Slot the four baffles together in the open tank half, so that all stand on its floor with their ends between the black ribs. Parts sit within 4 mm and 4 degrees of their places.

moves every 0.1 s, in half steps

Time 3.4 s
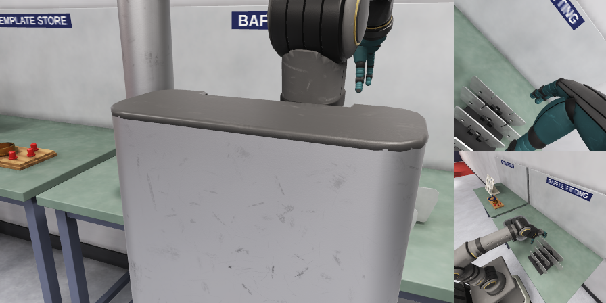C520 R570532445500600500541500591080t513490603i518589604m503589605e525499352

R503500501
R501494502
R501482502e500482500
R501464502e500464500
R502448499e500448500
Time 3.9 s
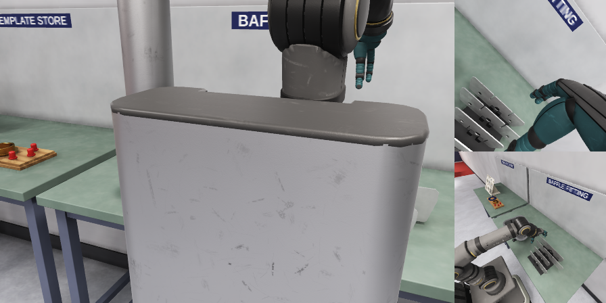C520 R570529445500600500541500591080t513490603i518589604m503589605e525496352

R502436499e501446502
R502438499e501448502
R503444501e501450502
R503452501e500450500
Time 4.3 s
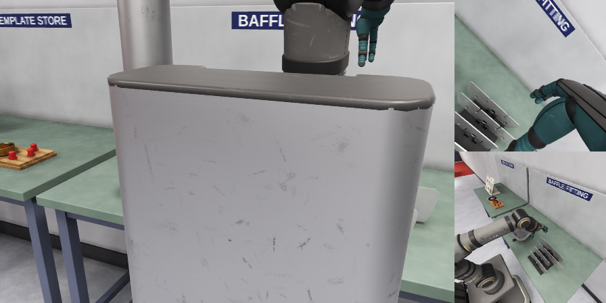C520 R570518444500600500541500591080t513490603i518589604m503589605e525487352

R503452501e500450500
R501458502e499450498
R501470502e499458498
hold
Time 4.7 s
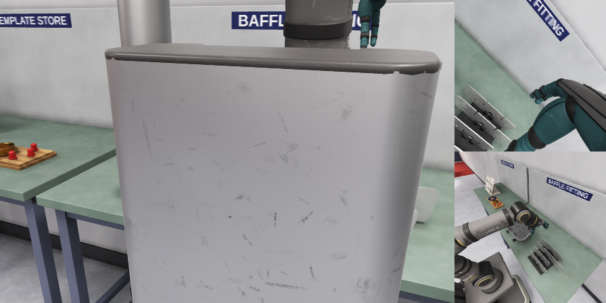C520 R570511445500600500541500591080t513490603i518589604m503589605e525478352

hold
hold
hold
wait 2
B500506500
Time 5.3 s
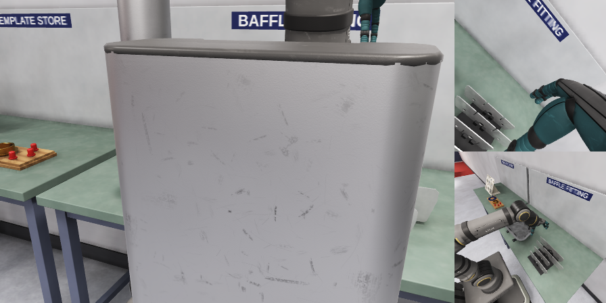C520 R570510445500600500541500591080t513490603i518589604m503589605e525477352

B501516500
B503529500
B504540500
B504550500
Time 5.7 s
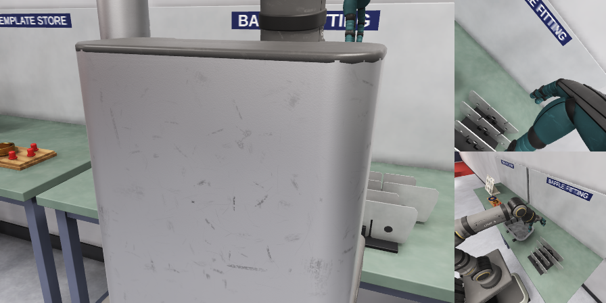C520 R562510449500600500541500591080t513490603i518589604m503589605e516477357

B505558500
B505565500
B506569499
B506571499
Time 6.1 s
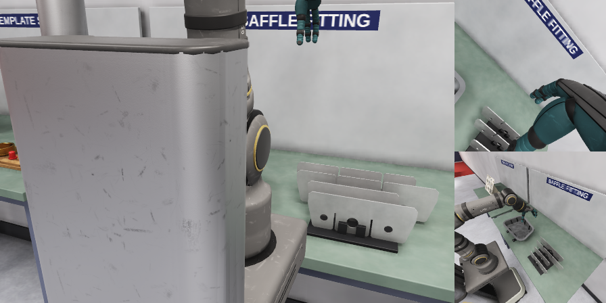C520 R536510463500600500541500591080t513490603i518589604m503589605e488477372

B506571500
B505569500
B505564500
B505556500
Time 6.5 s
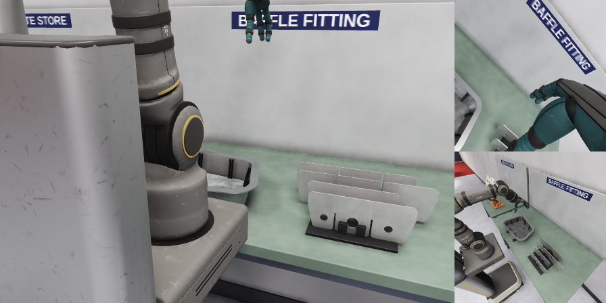C520 R515510475500600500541500591080t513490603i518589604m503589605e470477382

B504547500
B503537500
B502526500
B501513500
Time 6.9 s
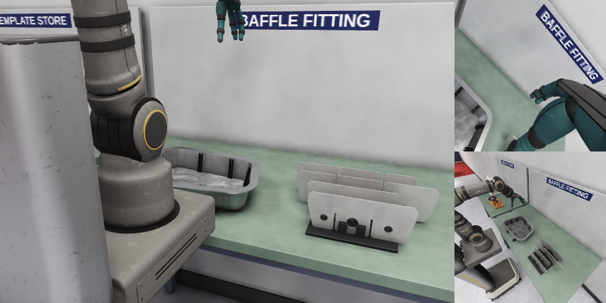C520 R501510482500600500541500591080t513490603i518589604m503589605e456477390

hold
hold
hold
hold
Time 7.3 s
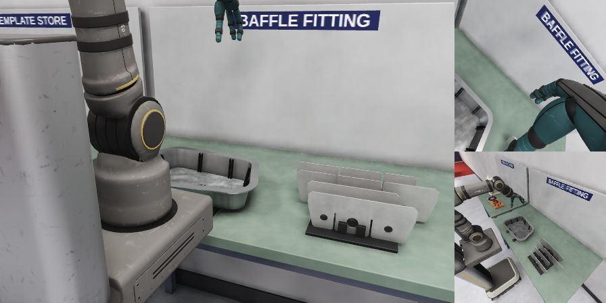C520 R501510482500600500541500591080t513490603i518589604m503589605e455477390

hold
hold
hold
hold
Ri501500500
Rm501500500
Ri502500500m502500500
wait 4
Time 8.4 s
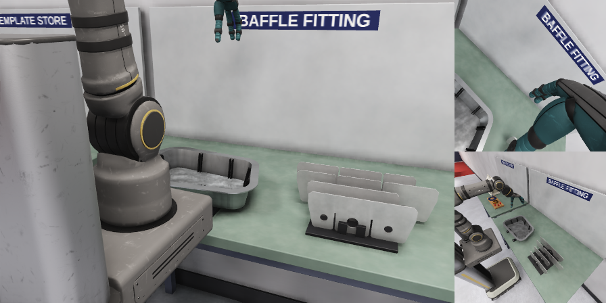C520 R500510483500600500541500591080t513490603i520589604m505589605e455477390

R516512502t500501500i500499500m500499500
R533526501t500504501i500496501m500498500
R557546501t500514503i500491502m500492500
R572558501t500505501i500495501m500498500
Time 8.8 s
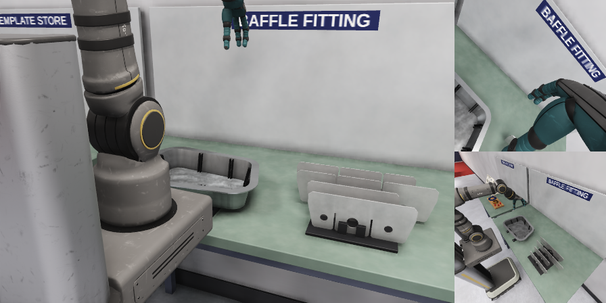C520 R506515483500600500541500591073t513497605i520583606m505585605e456477391

R589570502500498500500t500501500i500499500
R597578501t500503500i500499500m500499500
R601582501t500500499i500499500
R601582501t500503500i500496500m500493500
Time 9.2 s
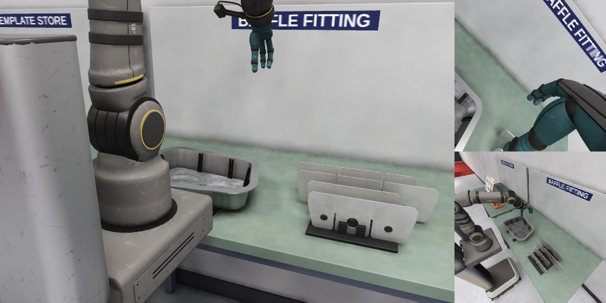C520 R523529483500600500540500592070t513499605i520581606m505584605e461476399

R603582501t500503500m500495500
R603582500t500504500i500495500m500493500
R603582501502498499500m500495500
R601582501t500505500i500495500m500495500
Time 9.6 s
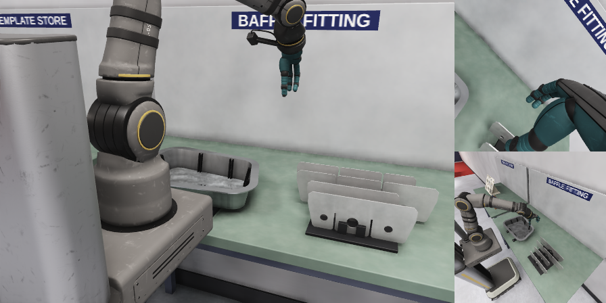C520 R541543483499600500539500592060t513503605i520576606m505576605e470478412

R601582501t500503500i500497500m500495500
R602584503t500506500i500495500m500495500
R601584501t500508500i500492500m500495500
R601582501499498498500t500505500i500495500m500495500
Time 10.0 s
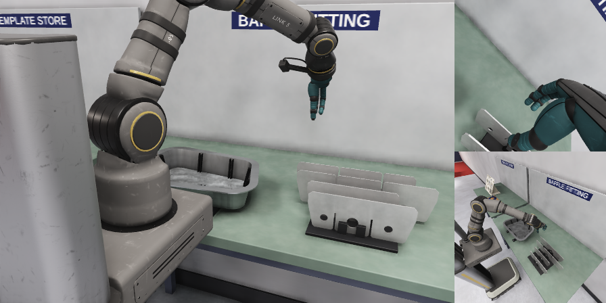C520 R559558483500600500539500592046t513510605i520568606m505570605e483485424

R599582502t500508500i500497500m500495500
R599582502t500505500i500495500m500493500
R599584502t500503500
R595584502t500504500i500494500m500495500
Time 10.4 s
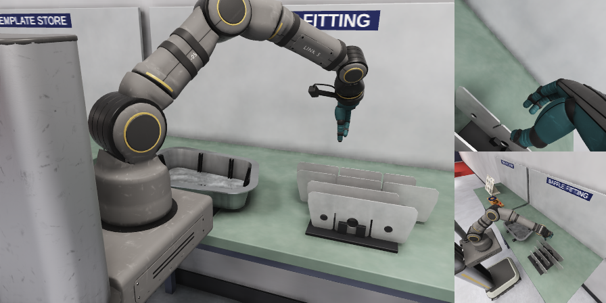C520 R576573483500600499538501593035t513515605i520563606m505563605e499498431

R578588503502500499500t500504500i500494500m500495500
R556588504t500505500m500495500
R531576502t500506499i500496499m500497499
R514558502502500499500t501512497i500493498m500494498
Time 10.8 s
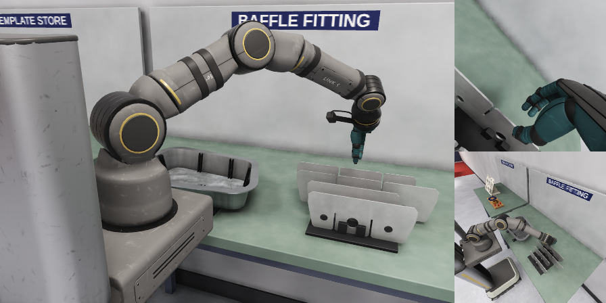C520 R586588483500600500538501593023t513522604i520557605m505558605e510513433

R503532501t500501500i500499500m501500500
Rm500501501
Ri500503501
hold
hold
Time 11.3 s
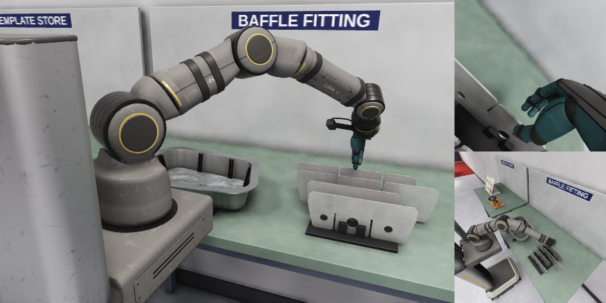C520 R586591483500600500538500593023t513522605i520557606m505557605e511515433

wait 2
R501514502
R501530502
R501550502
R500556500
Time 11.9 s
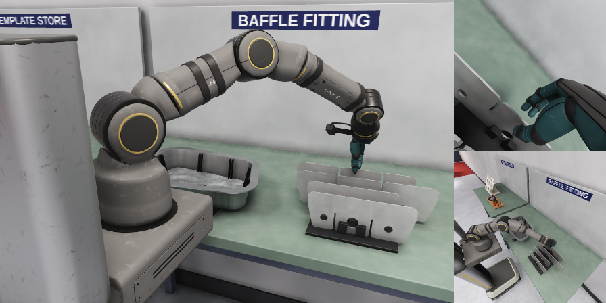C520 R586595484500600500537500593023t513521605i520557606m505557605e512518433

R500554500
R500544500
R501526502
hold
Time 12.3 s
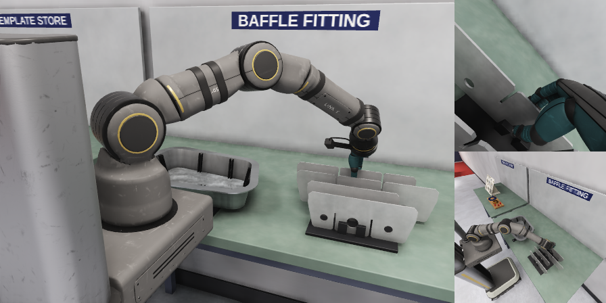C520 R586603484500600500537500593023t513521605i520557606m505557605e514522433

hold
Rt500504500i500496500m500497500
Rt500506500i500494500m500495500
Rt500506500i500494500m500495500
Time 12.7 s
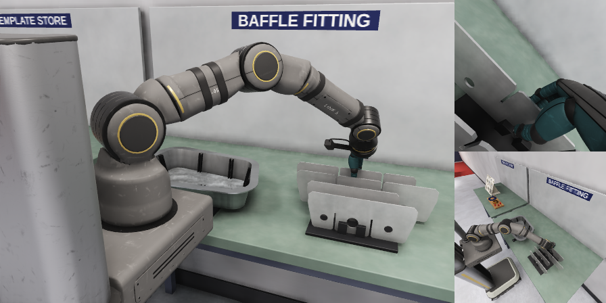C520 R586604484500600500538500593017t513524605i520554606m505555605e514522433

Rt500505500i500494500m500495500
Rt500505500i500494500m500495500
Rt500505500i500493500m500495500
Rt500505500i500493500m500495500
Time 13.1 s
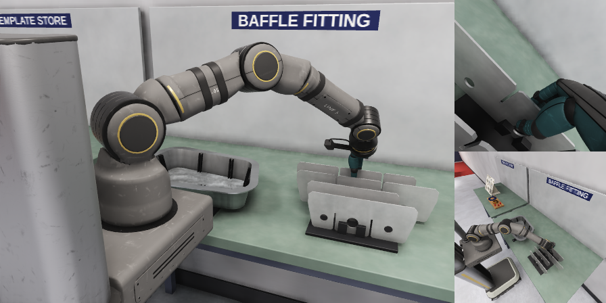C520 R586604484500600500538500593005t513530605i520547606m505549605e514522433

Rt500505500m500495500
Rt500501500i500497499m500495500
Rt500508497i499494498m500498498
Rt502519491i497490495m500494495
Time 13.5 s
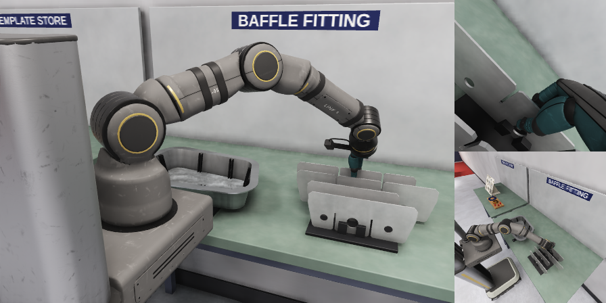C520 R586604484500600500538500593000t513532605i521544606m505544606e514522433

Rt504530484i495485493m499489492
Rt504530484i495484492m499488493
hold
hold
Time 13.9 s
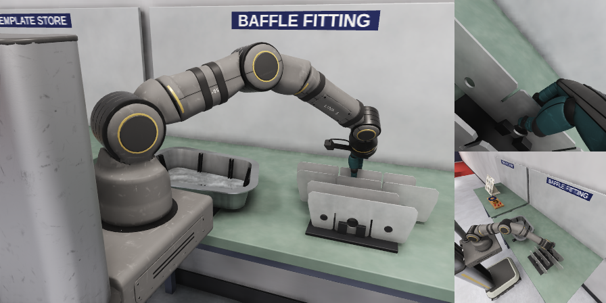C520 R586604484500600500538500593000t513534604i520544606m504544604e514522433

Ri495483492
hold
R499496498
hold
hold
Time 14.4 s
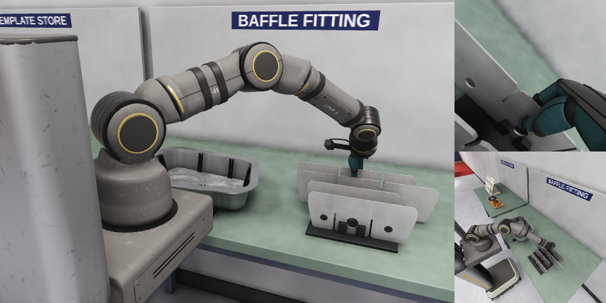C520 R586604484500600500538500593000t512534604i520543606m503544604e514522433

hold
R500484500
R500468500
R500450500
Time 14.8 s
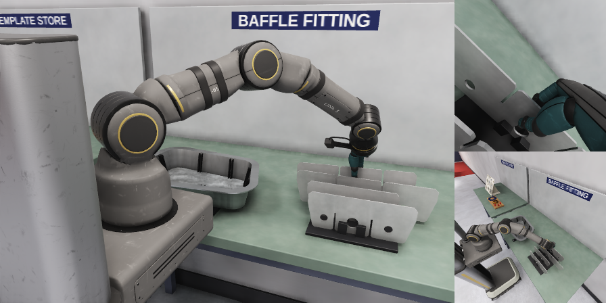C520 R586602484500600500538500593000t512534604i520543606m503544604e513521433

R500440500
R500426500
R500416500
R498410501
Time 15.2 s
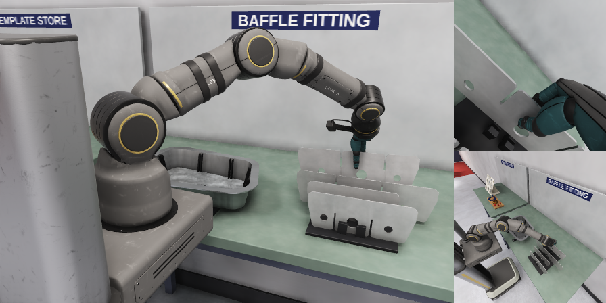C520 R586590484500600500538500593000t512534604i520543606m503544604e511515432

R498416501
R500432500
R500450500
R500472500
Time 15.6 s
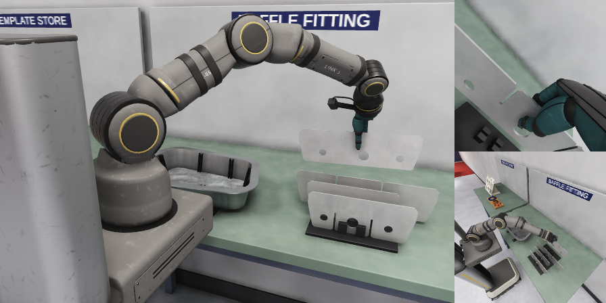C520 R586577484500600500537500593000t512534604i520543606m503544604e508510432

R500486500i495482491m501489494
hold
hold
Rt504529484i495483491m497491495
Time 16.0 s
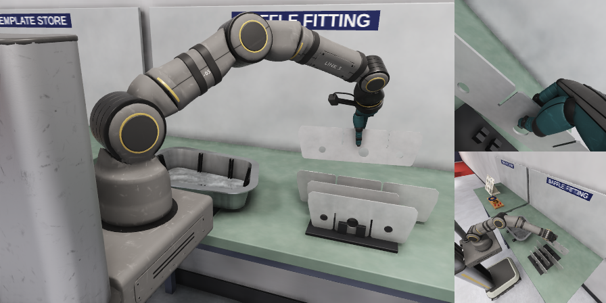C520 R586576484500600500537500593000t512534604i520543606m508544604e508510431

hold
hold
R481496506i495484492m498488493e484486509
R459496511
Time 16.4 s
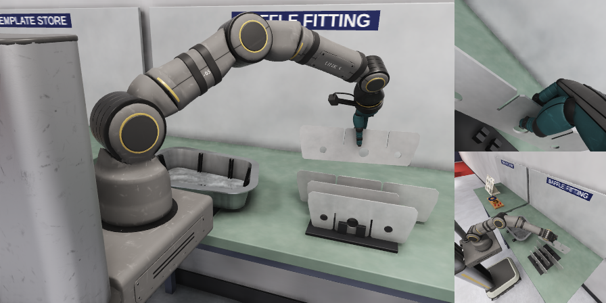C520 R586576484500600500538500593000t511535604i520542605m507546605e508509432

R429494523502502499500
R409494527t507528485
R387494532503504501500
R378494536501504502500
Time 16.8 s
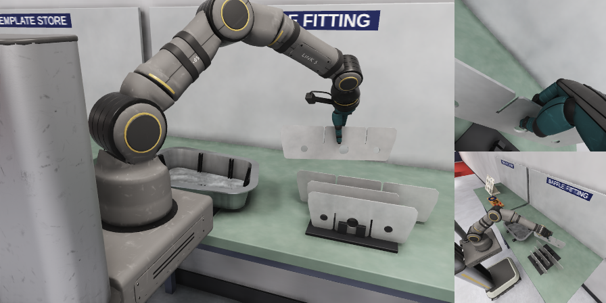C520 R571575488501600501539499592000t510535604i519541605m508546605e498499432

R372492537501504502500t509528484i496486492m496486492
R372492537500504500500
R372492537503504501500
R373494539503504501500
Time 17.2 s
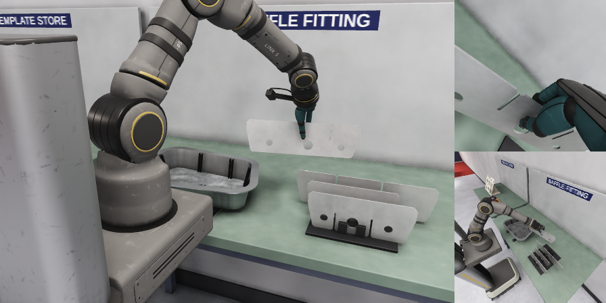C520 R549574495501600502541498591000t511535604i520542605m506546605e485489430

R373494539503504501500
R373494539502504499500
R373494539502504499500
R373494539503504501500t509527485i495484492
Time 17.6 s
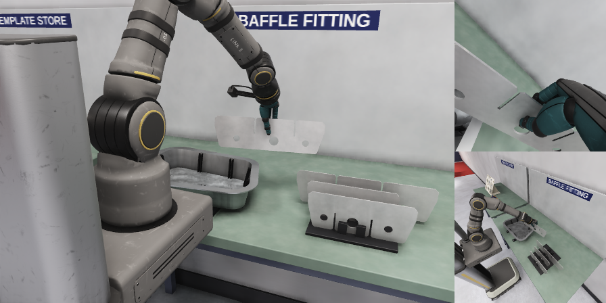C520 R526574502501600504544496590000t511535604i520543605m506546605e474483427

R373494539501504502500
R374494536501504502500
R374494536500504500500
R373494539503504501500
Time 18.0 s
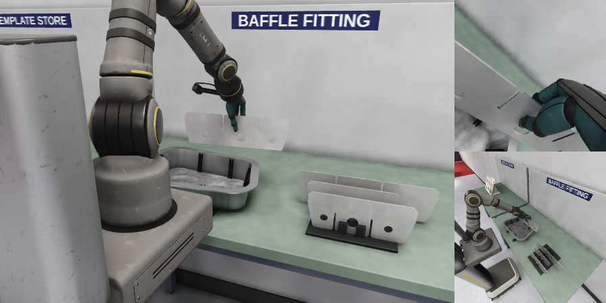C520 R504573508501600505546495589000t512535604i521542605m506546605e462481427

R373498539503504501500e395512514
R377508539503504501500e394522516
R404532529502504499500e417528526
R438558519
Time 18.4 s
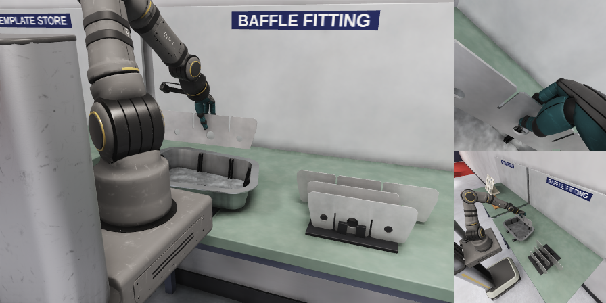C520 R482574515501600506548494587000t512535604i521542605m506546605e445485429

R473566508t510527485
R490558502
R498534501
hold
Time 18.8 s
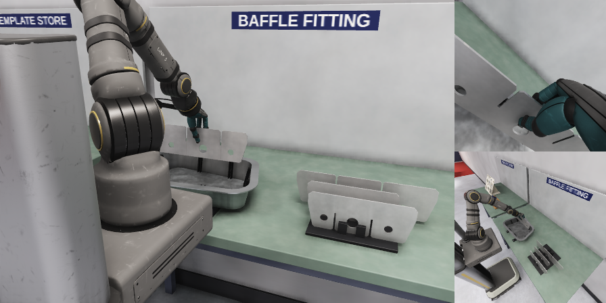C520 R479585516501600506549494587000t513535604i521543605m506546605e444488435

hold
hold
R502498499504500498500
R501498497505502498500
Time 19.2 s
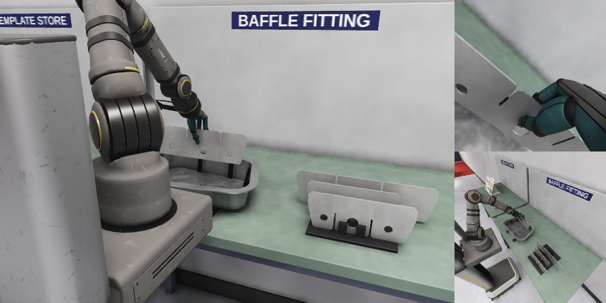C520 R479586516502600507549493587000t513535604i521543606m506546605e444488435

R501498497509502496500
R501496497509502496500
R501498497509502496500
R501498497507502497500
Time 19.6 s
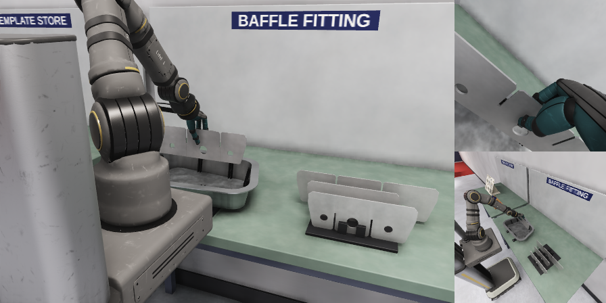C520 R479585516504599512550488586000t513535604i521543606m506546605e444487435

R501502497
R502504499
R504512498i494482491m498486491
R506516499
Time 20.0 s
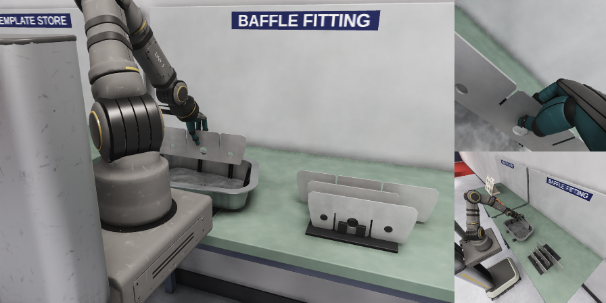C520 R479586516505599514550486585000t513535604i521543606m506546605e444488435

R505524498
R507526497
R508528494
R510526493
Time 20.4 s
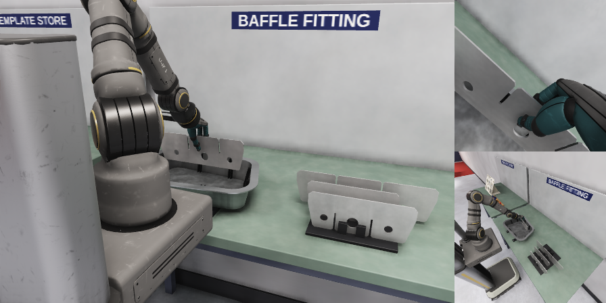C520 R480591515505599514550486585000t514535604i520544606m507545604e447489438

R508518494
hold
hold
hold
